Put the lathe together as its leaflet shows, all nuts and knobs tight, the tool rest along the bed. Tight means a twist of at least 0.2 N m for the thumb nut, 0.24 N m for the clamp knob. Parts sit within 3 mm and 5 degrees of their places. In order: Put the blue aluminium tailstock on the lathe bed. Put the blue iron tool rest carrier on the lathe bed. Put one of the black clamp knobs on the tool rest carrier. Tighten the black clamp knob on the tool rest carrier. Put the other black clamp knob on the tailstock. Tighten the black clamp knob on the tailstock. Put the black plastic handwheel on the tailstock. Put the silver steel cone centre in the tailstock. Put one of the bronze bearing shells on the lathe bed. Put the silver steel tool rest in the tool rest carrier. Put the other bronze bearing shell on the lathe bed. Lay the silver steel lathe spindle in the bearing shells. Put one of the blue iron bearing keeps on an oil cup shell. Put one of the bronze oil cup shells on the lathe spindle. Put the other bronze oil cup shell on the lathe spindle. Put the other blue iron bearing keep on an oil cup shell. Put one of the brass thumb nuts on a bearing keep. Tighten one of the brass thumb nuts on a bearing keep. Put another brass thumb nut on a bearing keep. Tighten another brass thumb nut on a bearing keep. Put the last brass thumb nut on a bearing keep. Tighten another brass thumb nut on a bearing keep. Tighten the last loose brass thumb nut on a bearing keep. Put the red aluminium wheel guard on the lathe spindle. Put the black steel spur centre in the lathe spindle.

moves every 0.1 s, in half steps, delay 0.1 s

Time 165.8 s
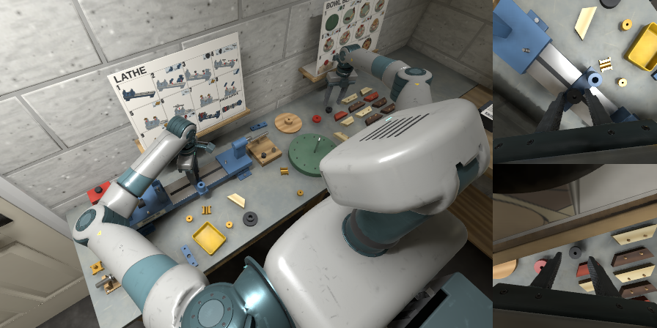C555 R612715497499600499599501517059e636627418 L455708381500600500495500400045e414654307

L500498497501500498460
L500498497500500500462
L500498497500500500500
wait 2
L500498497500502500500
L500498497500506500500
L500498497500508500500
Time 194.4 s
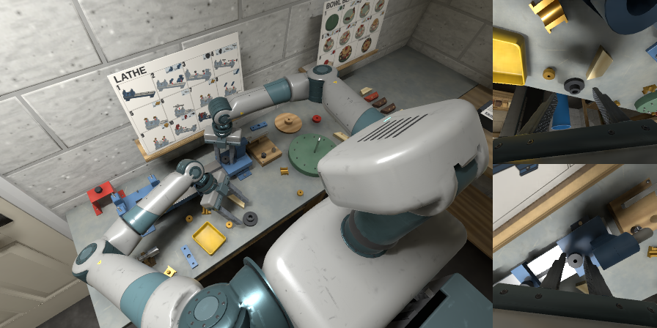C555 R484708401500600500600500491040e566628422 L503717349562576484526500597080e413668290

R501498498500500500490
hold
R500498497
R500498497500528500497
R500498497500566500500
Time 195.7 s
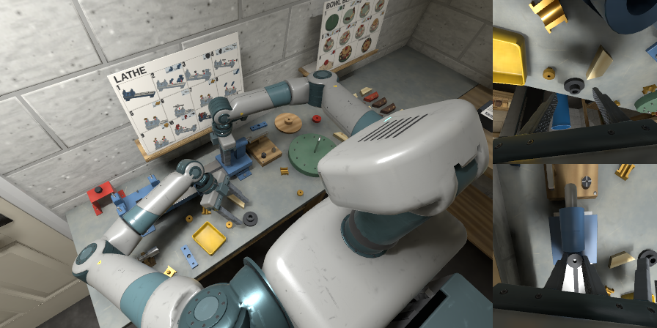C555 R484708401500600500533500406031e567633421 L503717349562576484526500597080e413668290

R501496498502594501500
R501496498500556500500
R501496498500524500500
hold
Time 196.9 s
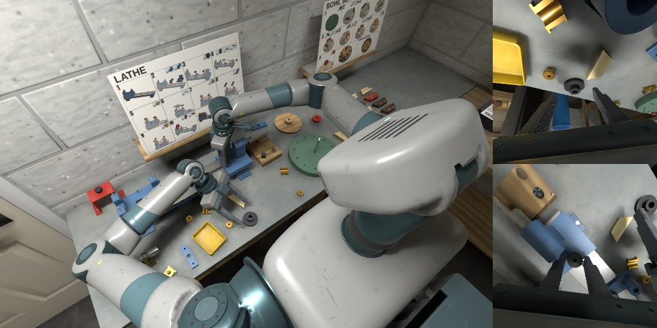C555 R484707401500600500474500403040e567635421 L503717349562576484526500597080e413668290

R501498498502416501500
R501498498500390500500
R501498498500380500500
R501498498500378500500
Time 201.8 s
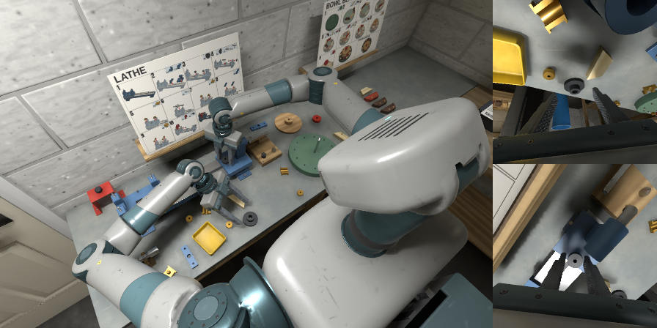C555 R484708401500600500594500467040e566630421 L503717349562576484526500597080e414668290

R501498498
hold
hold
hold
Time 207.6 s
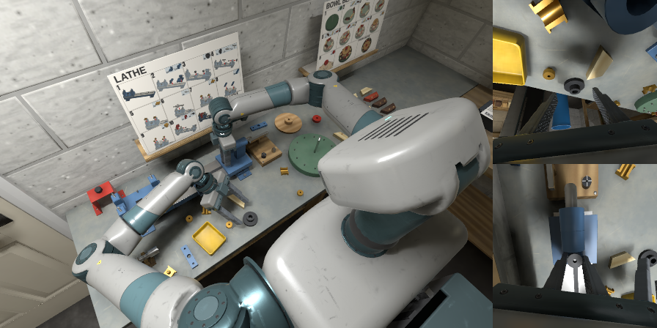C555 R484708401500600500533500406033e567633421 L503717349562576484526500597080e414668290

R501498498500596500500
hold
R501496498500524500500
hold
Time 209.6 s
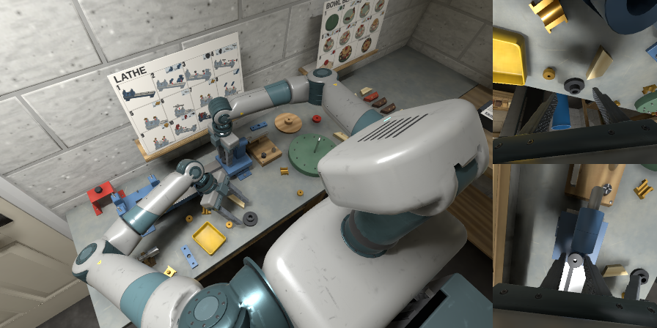C555 R484708401500600500572500430040e566631421 L503717349562576484526500597080e413668290

R503498497500388500500
R503498500500424500500
hold
R501498498
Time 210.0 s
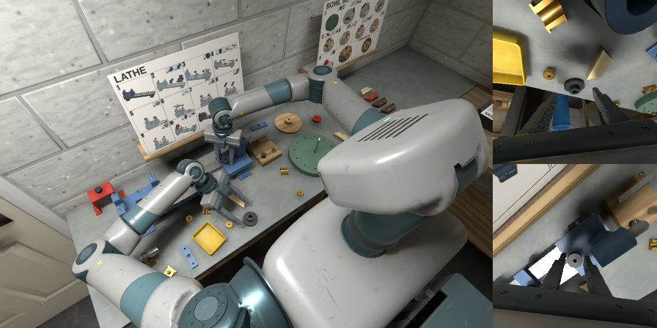C555 R484708401500600500599500486040e566629422 L503717349562576484526500597080e413668290

hold
hold
R501498498500500500489
hold
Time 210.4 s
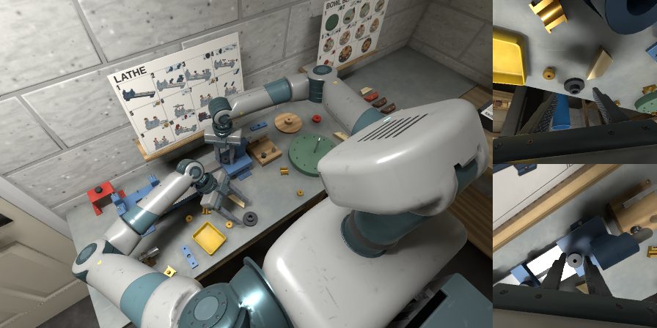C555 R484708401500600500600500491040e566628422 L503717349562576484526500597080e413668290

hold
hold
R501498498500512500500
R501498498500546500500
R501498498500582500500
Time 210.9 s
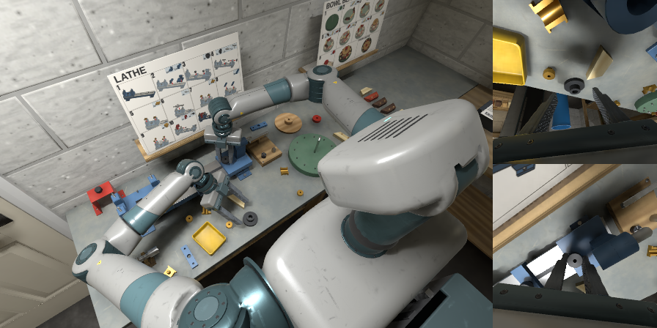C555 R484708401500600500599500488032e566629422 L503717349562576484526500597080e413668290

R501498498502608501500
R501498498502618501500e501510498
R501498498500622500500
R501500498500622500500
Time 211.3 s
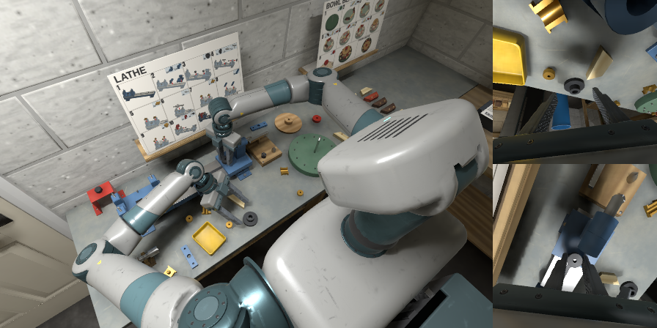C555 R484708401500600500576500435032e566630421 L503717349562576484526500597080e413668290

R501498498500624500500
R501498498502622501500
R501498498500622500500
R501498498500610500500
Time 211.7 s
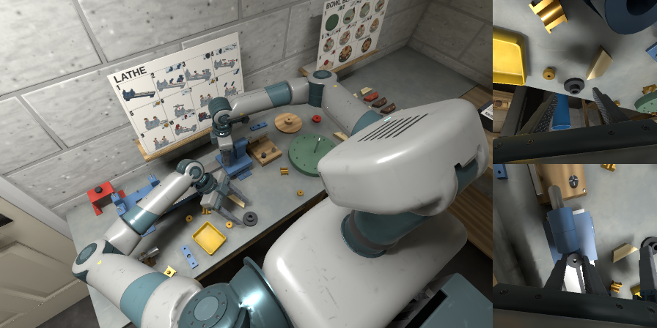C555 R484708401500600500516500401032e566633421 L503717349562576484526500597080e413668290

R501498498500576500500
R501498498502540501500
hold
hold
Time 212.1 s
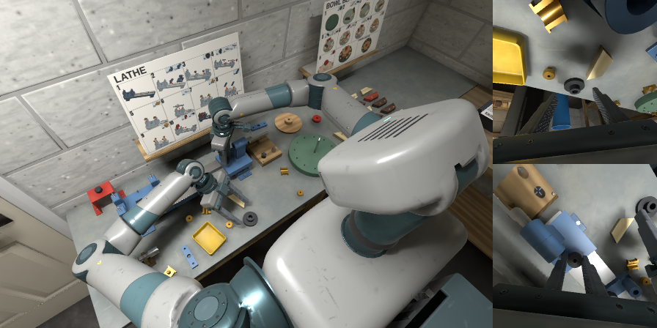C555 R484708401500600500475500403032e567635420 L503717349562576484526500597080e413668290

hold
R501498498500500500508
hold
hold
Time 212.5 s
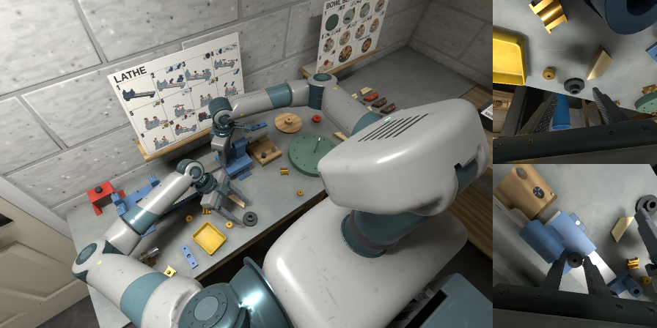C555 R484708401500600500474500403040e567635421 L503717349562576484526500597080e413668290

R501498498500472500500
R501498498500434500500
R501500498500400500500
R501500498500384500500
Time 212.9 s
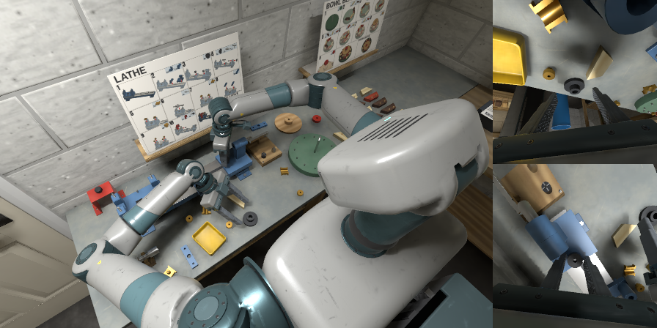C555 R484708401500600500494500400040e567634421 L503717349562576484526500597080e413668290

R501498498500380500500
R501498498500378500500
R501498498500378500500
R501498498500378500500
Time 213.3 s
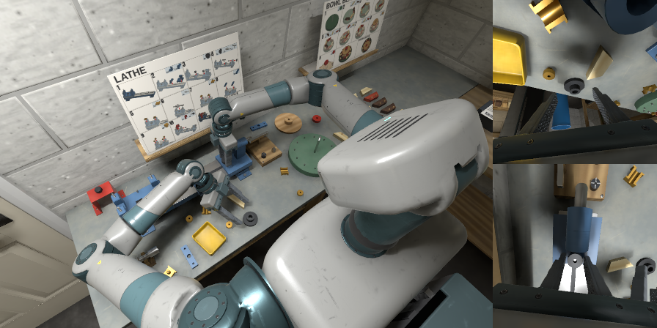C555 R484708401500600500558500419040e566632421 L503717349562576484526500597080e413668290

R501498498500378500500
R503498497500378500500
R501496498500406500500
R501496498500444500500
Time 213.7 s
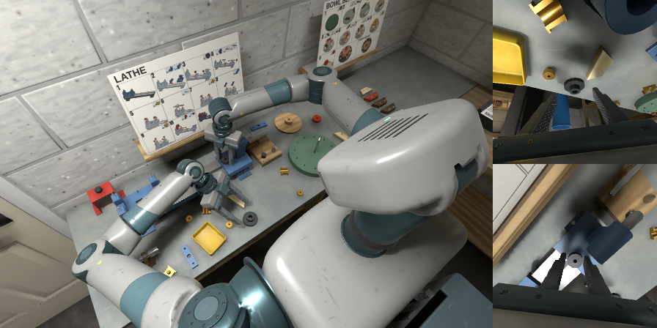C555 R484708401500600500597500475040e566630421 L503717349562576484526500597080e413668290

hold
hold
hold
hold
R501498498500500500490
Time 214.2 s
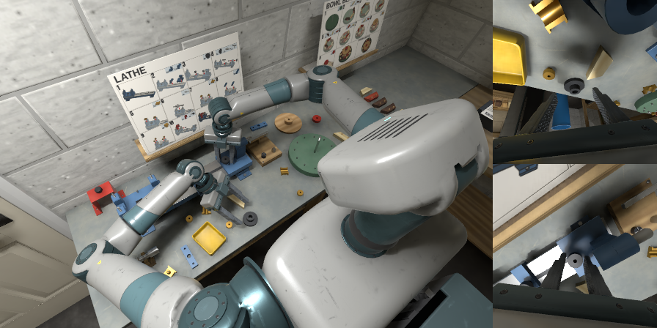C555 R484708401500600500600500491040e566629421 L503717349562576484526500597080e413668290

hold
hold
hold
R501498498500512500497
R501498498500546500500e498500499
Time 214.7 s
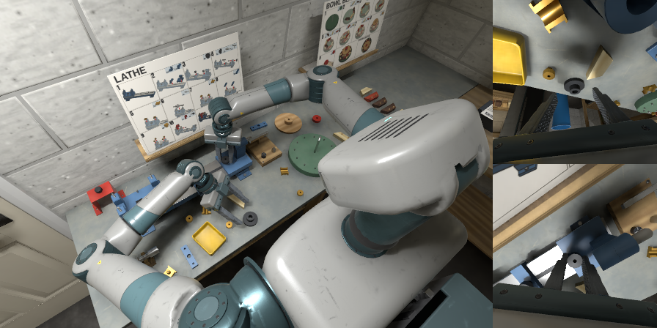C555 R484708401500600500600500491032e566629421 L503717349562576484526500597080e413668290

R501498498500582500500
R501498498500608500500
R500498497500618500500
R500498497500622500500
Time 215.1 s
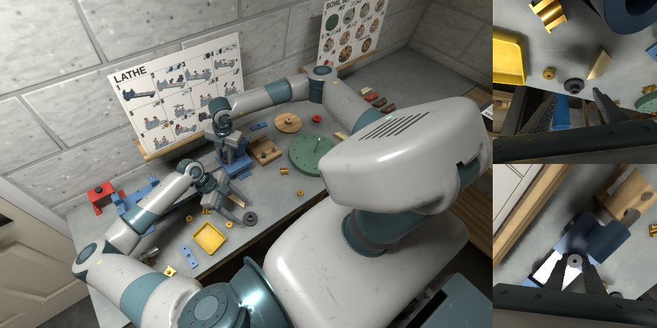C555 R484708401500600500590500456032e566629421 L503717349562576484526500597080e414668290

R500498497502622501500
R500500497502624501500
R500500497502622501500
R501500498500622500500
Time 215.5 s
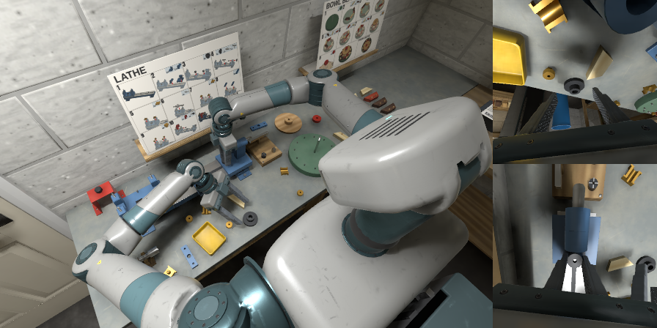C555 R484708401500600500541500409031e566632421 L503717349562576484526500597080e414668290

R501500498500610500500
R501500498499576502500
R501498498500540500500
hold
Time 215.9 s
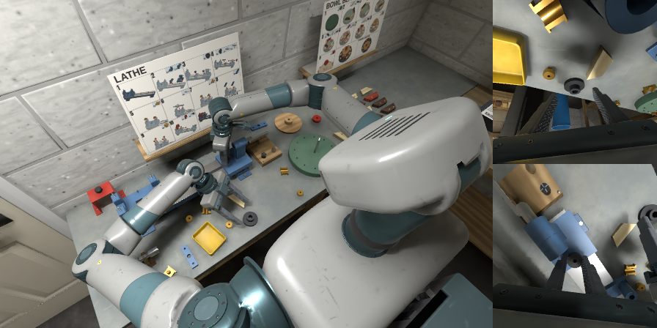C555 R484708401500600500480500402031e567635420 L503717349562576484526500597080e414668290

hold
hold
R501498498502500501509
hold
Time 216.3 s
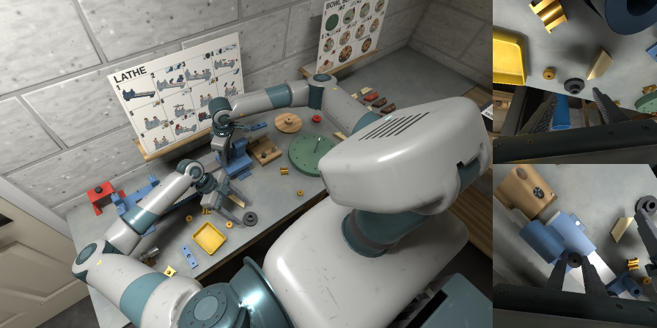C555 R484708401501600500474500403031e567635420 L503717349562576484526500597080e414668290

hold
R501500498500472500500
R501500498500434500500
R501498498500400500500
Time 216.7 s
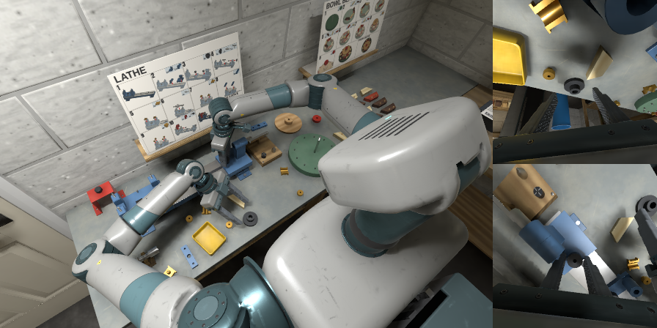C555 R484708401500600500477500403040e567635420 L503717349562576484526500597080e414668290

R501498498500384500500e496478505
R501498498500380500500
R501498498500378500500
R501498498500378500500
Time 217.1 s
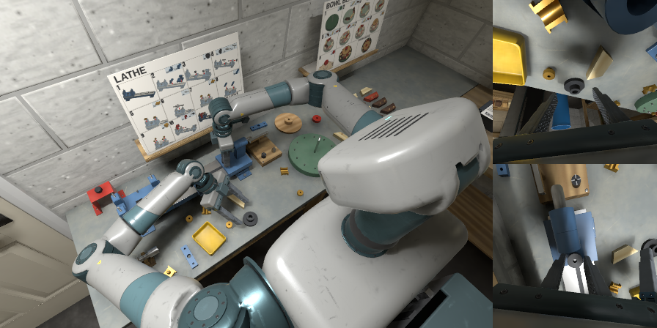C555 R484708401500600500536500407040e566632421 L503717349562576484526500597080e414668290

R500496497500378500500
R503498497500378500500
R503498497500380500500
R501498498500406500500
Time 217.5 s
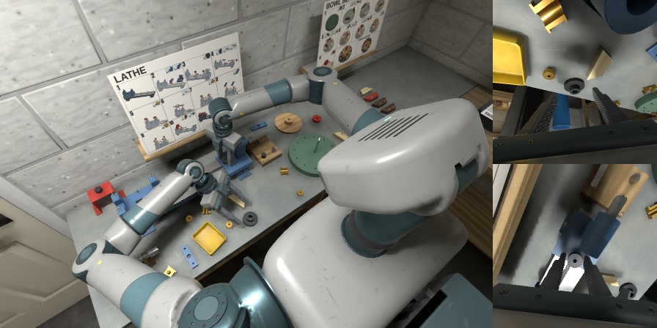C555 R484708401500600500587500451040e566630421 L503717349562576484526500597080e413668290

R501498498500444500500
R501498498500476500500
hold
hold
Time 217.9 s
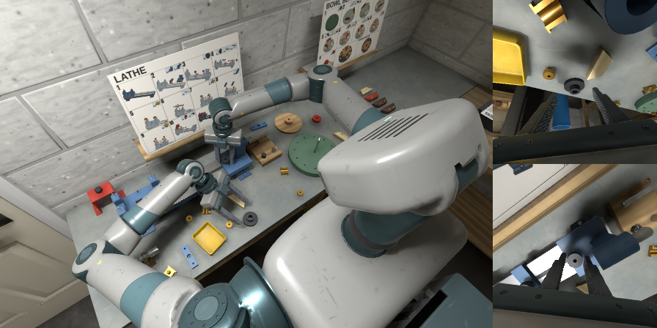C555 R484708401500600500600500491040e566628422 L503717349562576484526500597080e413668290

hold
R501498498500500500489
hold
R501498498500502500500
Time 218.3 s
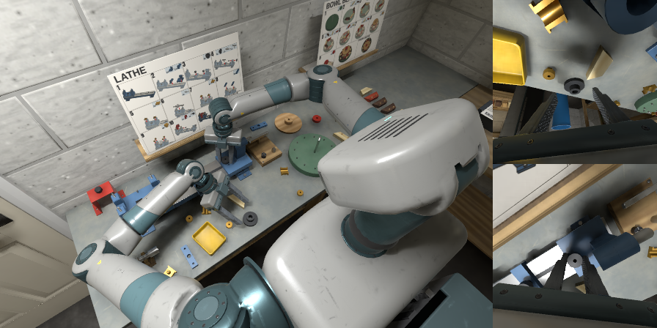C555 R484708401500600500600500491033e566628422 L503717349562576484526500597080e413668290

R501498498500528500500
R501498498500566500500
R501498498500598500500
R501498498500616500500
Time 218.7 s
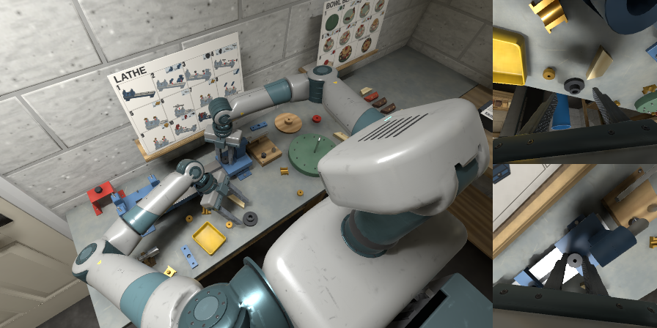C555 R484708401500600500596500471033e566629421 L503717349562576484526500597080e413668290

R501498498500620500500
R503498500500622500500
R501498498500622500500e500512497
R501498498500622500500
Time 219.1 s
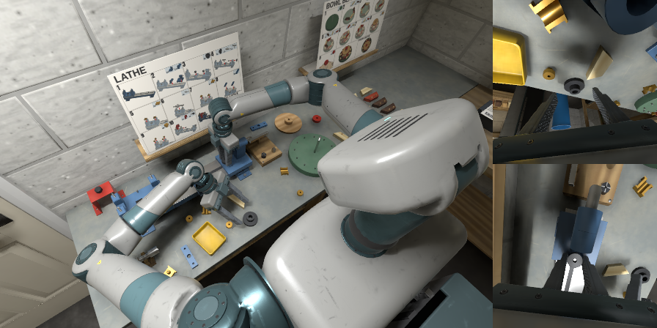C555 R484708401500600500556500417033e566632421 L503717349562576484526500597080e413668290

R501498498500622500500
R501498498500622500500
R501498498500596500500
R501498498500558500500
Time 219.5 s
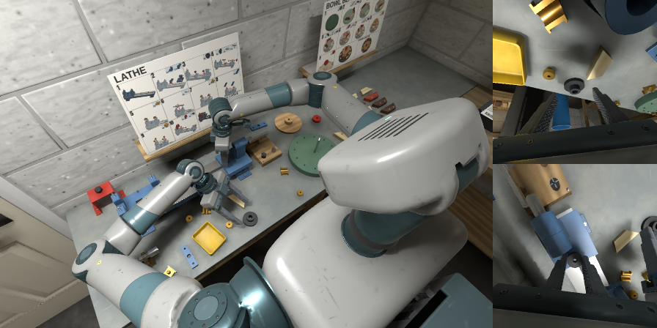C555 R484708401500600500491500400033e567634421 L503717349562576484526500597080e414668290

hold
hold
hold
hold
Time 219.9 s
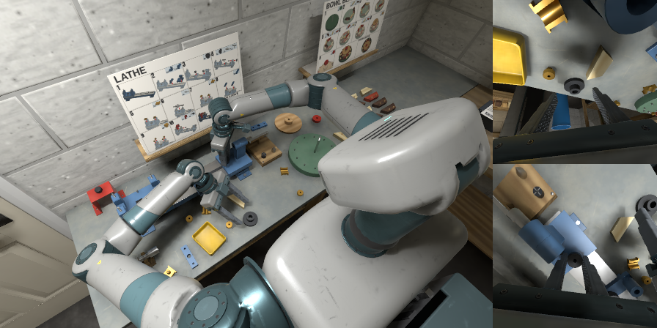C555 R484708401500600500474500403032e567635420 L503717349562576484526500597080e414668290

R501498498500500500514
R501498498500500500507
hold
hold
R503498497500488500500
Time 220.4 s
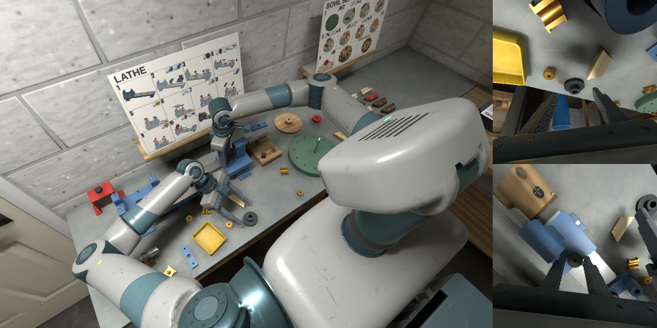C555 R484708401500600500474500403039e567635420 L503717349562576484526500597080e414668290

R503498497500454500500
R501498498500416500500
R501498498500392500500
R501498498499382502500
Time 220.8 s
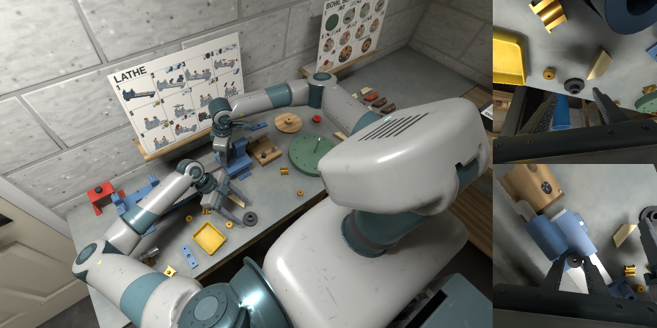C555 R484708401500600500494500400039e566634421 L503717349562576484526500597080e414668290

R501498498500378500500
R503500500500378500500
R501498498500378500500
R501498498500378500500
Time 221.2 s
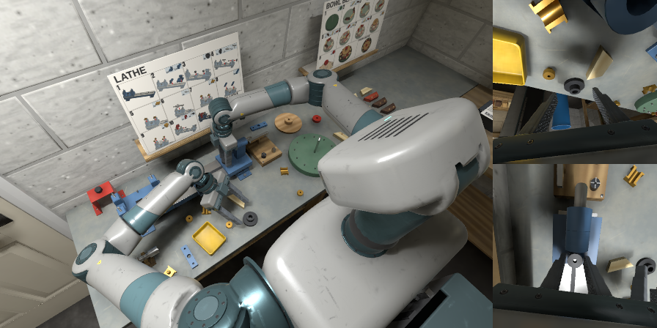C555 R484708401500600500558500419039e566631421 L503717349562576484526500597080e414668290

R501498498500378500500
R501498498500388500500
R501498498500424500500
R501498498500460500500
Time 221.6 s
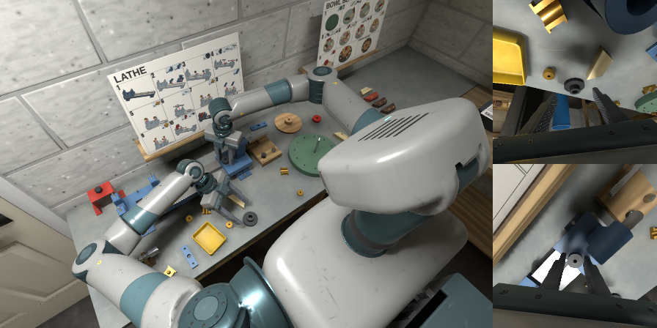C555 R484708401500600500597500474039e566629421 L503717349562576484526500597080e414668290

hold
hold
hold
R501498498500500500490
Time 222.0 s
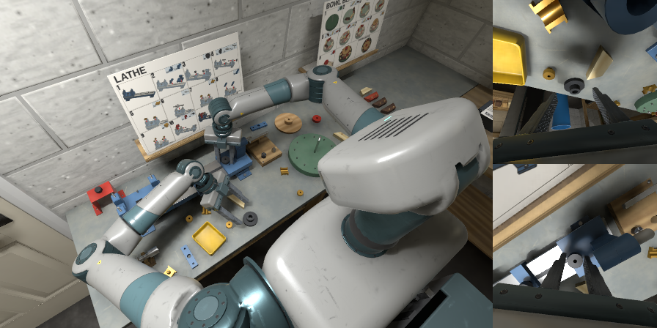C555 R484708401500600500600500492039e566629421 L503717349562576484526500597080e414668290

hold
R501498498500502500500
R501498498500528500500
R501498498500566500496
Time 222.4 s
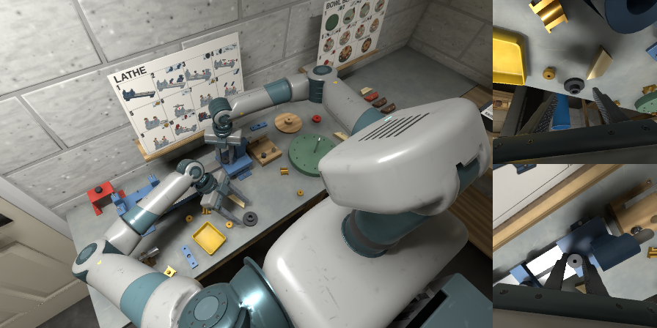C555 R484708401500600500600500491033e566629421 L503717349562576484526500597080e414668290

R501498498500600500500e498508499
R500498497500616500500
R500498497500620500500
R500498497500622500500
